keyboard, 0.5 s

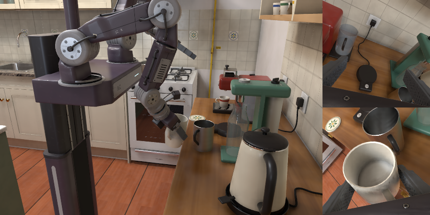R 58 429 909, 40 74 54, 63 20 -75, 83. L 150 180 1253, 78 50 -37, -28 -25 -93, 110. Camera 535, 0 34 94, 100 0 0

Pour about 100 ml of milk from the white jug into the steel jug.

R> d5 w27 i1 j2 x10
